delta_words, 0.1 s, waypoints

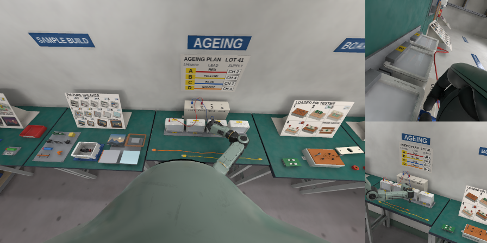R 233 767 544, -5 30 95, -100 -9 -2, 1, tips 22 41 129, 24 68 132, 9 54 76, -14 51 67. Base. Camera 1676, 0 81 58, 100 0 0

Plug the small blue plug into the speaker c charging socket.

R right 0 cw 1 open 5t500495500i499505500m500500501r500500501 B500500500
